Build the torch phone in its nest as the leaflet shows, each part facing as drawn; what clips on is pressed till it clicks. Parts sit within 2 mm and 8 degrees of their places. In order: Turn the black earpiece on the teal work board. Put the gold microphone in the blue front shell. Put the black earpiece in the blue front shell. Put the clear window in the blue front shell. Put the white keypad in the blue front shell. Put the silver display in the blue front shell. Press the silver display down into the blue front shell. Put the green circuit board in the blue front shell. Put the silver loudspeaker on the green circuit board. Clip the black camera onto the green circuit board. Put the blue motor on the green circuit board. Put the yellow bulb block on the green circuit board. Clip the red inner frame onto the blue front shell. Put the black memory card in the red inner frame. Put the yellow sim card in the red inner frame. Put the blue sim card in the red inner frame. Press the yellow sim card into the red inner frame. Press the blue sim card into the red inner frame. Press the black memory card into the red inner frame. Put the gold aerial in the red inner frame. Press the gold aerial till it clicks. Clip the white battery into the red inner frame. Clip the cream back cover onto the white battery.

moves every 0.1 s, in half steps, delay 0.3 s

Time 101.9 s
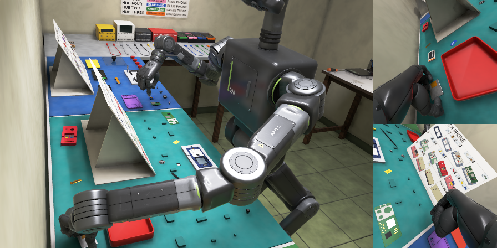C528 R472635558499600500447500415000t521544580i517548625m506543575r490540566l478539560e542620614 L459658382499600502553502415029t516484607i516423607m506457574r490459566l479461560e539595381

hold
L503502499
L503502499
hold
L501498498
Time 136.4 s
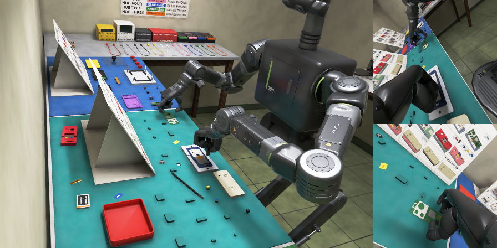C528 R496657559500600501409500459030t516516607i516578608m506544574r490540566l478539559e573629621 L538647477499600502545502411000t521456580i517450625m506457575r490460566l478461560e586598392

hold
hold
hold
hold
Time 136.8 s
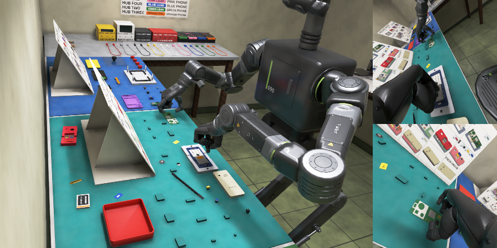C528 R496657559500600501409500459030t516516607i516578608m506544574r490540566l478539559e573629621 L537644477499600503553503415000t521456580i517452625m506457575r490460566l478461560e587597391

L500500500
hold
L503500499
L503500499498500499500
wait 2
Lt500500502i500497501
Lt499502518i498483504
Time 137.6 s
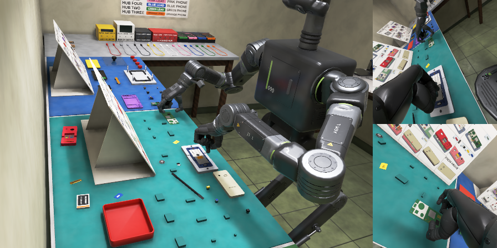C528 R496657559500600501409500459030t516516607i516578608m506544574r490540566l478539559e573629621 L537644477499600502553502415000t521456580i517452625m506457575r490460566l478461560e587597392

Lt496519538i497463504
Lt495542541i498456501l501500500
Lt495553525i500458495
Lt498538508
Lt499520499l501500500
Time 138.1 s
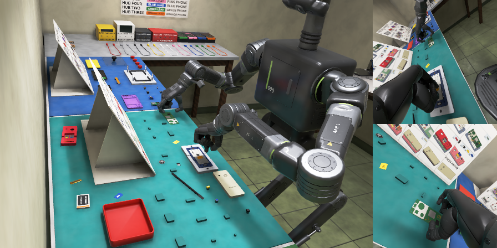C528 R496657559500600501409500459030t516516607i516578608m506544574r490540566l478539559e573629621 L537644477499600502553502415000t521456590i516443627m506457575r490460566l478461560e586597392

Lt499508498i500496499
hold
hold
Lt500501500
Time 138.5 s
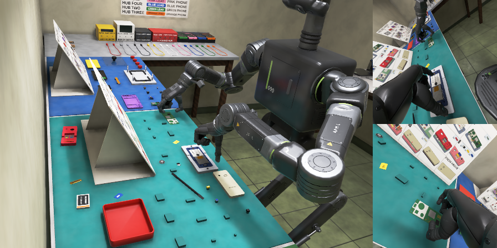C528 R496657559500600501409500459030t516516607i516578608m506544574r490540566l478539559e573629621 L537644477499600502553502415068t516509624i515395624m506457575r490460566l478461560e586597392

L499500497502494501500t500490502i500505502
L497500497502482501500t500484502i500510502
L497500497500470500500t500487501i500511501
L499500497500464500500t501491500i500512499
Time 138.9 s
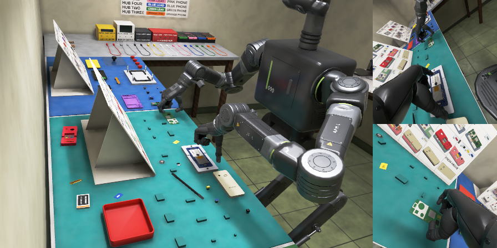C528 R496657559500600501409500459030t516516607i516578608m506544574r490540566l478539559e573629621 L537644477499600502553502415072t515512623i515394624m506457575r490460566l479461560e586597392

L497500497500464500500i500511492
L496500498500464500500t500498499i500513485
L496502498500464500500t500501497i501512484
L498500499500464500500t500496494i501508490
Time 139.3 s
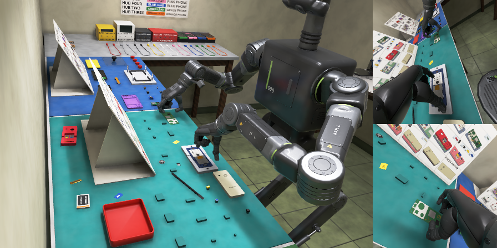C528 R496657559500600501409500459030t516516607i516578608m506544574r490540566l478539559e573629621 L537645477499600502565502424053t515500625i515405625m506457575r490460566l479461560e587600392

L497500497500464500500t500491487
L497500497500464500500t500489483i500502499e487512514
L497502497500466500500t500491488
L497502497497466501500t499501503i500503499m500500498r500500499l500500499
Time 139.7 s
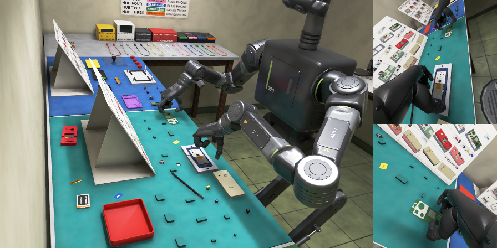C528 R496657559500600501409500459030t516516607i516578608m506544574r490540566l478539559e573629621 L537645478499600502584502445040t516495623i516423609m506457575r490460566l479461560e587604394

L497500497498464499500t499504504i500500499m500500499r499500500l501500500
L496500498500464500500t500500499i500499500r499500500l501500500
L496500498500464500500t500497496i500501500r500500499l500500499
L497502497499464502500m500500497r501500497l500500498
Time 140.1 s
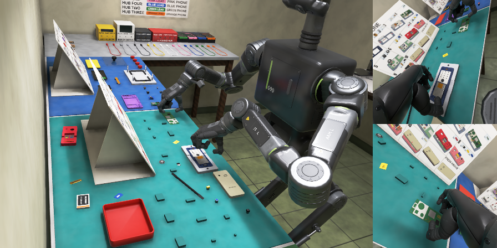C528 R496657559500600501409500459030t516516607i516578608m506544574r490540566l478539559e573629621 L537645478498600501594502467028t516484610i516425608m506457574r490460566l479461560e584607397

L497504497500466500500l500500497
L497512497500466500500t500501498i500498500m500500501r500500501l500500501
L496516498498464499500t501498497
L496522498498464499500e484522532
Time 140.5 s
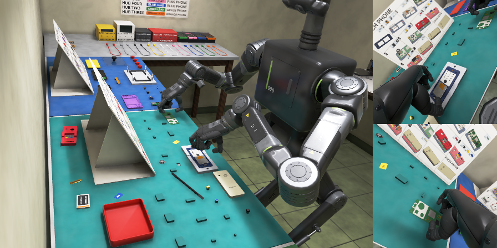C528 R496657559500600501409500459030t516516607i516578608m506544574r490540566l478539559e573629621 L536645479498600501599502489028t516484610i516426607m506457574r490460565l479461559e581611402

L495524496500464500500t500500501i500502500e487522529
L495524496500466500500t500499499i500500501e492524529
L497522497500472500500e493522527
L498510499499484502500i500499500
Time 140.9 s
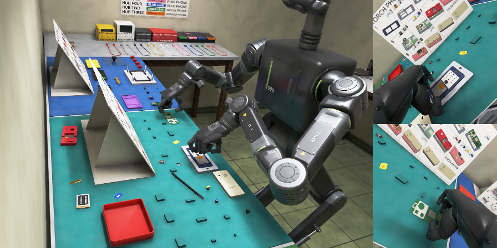C528 R496657559500600501409500459030t516516607i516578608m506544574r490540566l478539559e573629621 L535649480498600500599502517027t516483607i516424607m506457574r490460566l478461559e578616408

L501504498
L501498498500500500500
hold
hold
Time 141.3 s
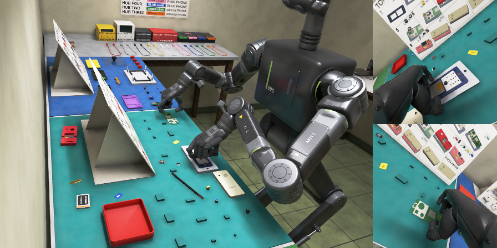C528 R496657559500600501409500459030t516516607i516578608m506544574r490540566l478539559e572630621 L534653480498600500593502535026t516482606i516425608m506457574r490460566l478461559e577620413

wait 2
L498500499
L496504498
L496508498
L498508499
L500508500
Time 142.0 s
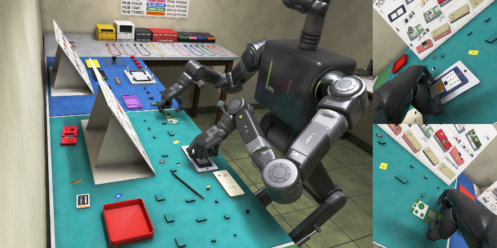C528 R496657559500600501409500459030t516516607i516578608m506544574r490540566l478539559e572630621 L534653480498600500593502535026t516481606i516425608m506457574r490460566l478461559e577620413

L501508498
L501506498
hold
hold
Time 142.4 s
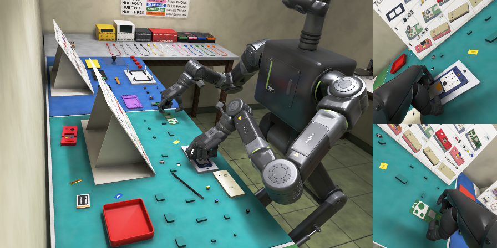C528 R496657559500600501409500459030t516516607i516578608m506544574r490540566l478539559e572630621 L534655480498600500594502535026t516481606i516425608m506457574r490460566l478461559e577621413

hold
L500500496498500504500
L501500494498500506500
L502500494498500506500
hold
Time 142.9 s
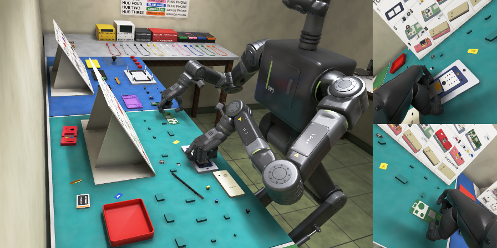C528 R496657559500600501409500459030t516516607i516578608m506544574r490540566l478539559e572630621 L534655480497600500593503535026t516481606i516425607m506457574r490460566l478461559e578621413

hold
hold
L499500497t500501501
hold
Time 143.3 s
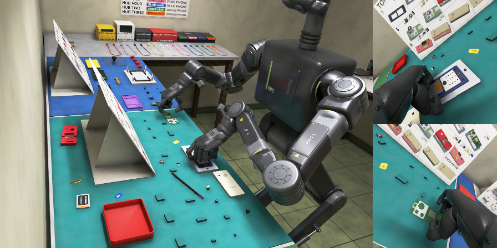C528 R496657559500600501409500459030t516516607i516578608m506544574r490540566l478539559e572630621 L534655480494600498593506535025t516481606i516425607m506457574r490460566l478461559e578621413

L497500497
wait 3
L497502497
hold
L501500498
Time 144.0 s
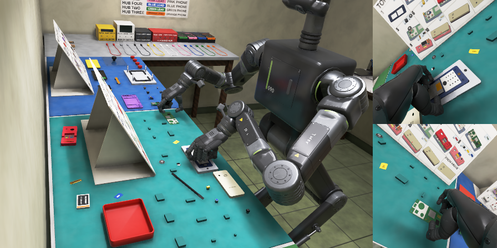C528 R496657559500600501409500459030t516516607i516578608m506544574r490540566l478539559e572630621 L533655479494600498593506535026t516482607i516425607m506457574r490460566l478461559e578621413

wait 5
L499496497
L497492497
L486492492
L476494490
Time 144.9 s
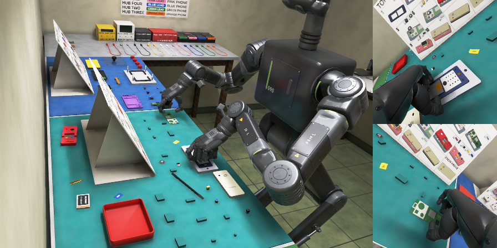C528 R496657559500600501409500459030t516516607i516578608m506544574r490540566l478539559e572630621 L534655479494600498593506535026t516482607i516425607m506457574r490460566l478461559e578621413

L479498489t500499499
hold
L486502492t500496498
hold
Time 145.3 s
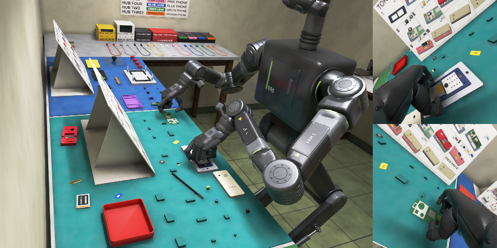C528 R496657559500600501409500459030t516516607i516578608m506544574r490540566l478539559e572630621 L532654479495600498594505535029t516485608i516425607m506457574r490460566l478461559e577620413

Lt500495497
Lt500494497
Lt500493497
Lt501492496
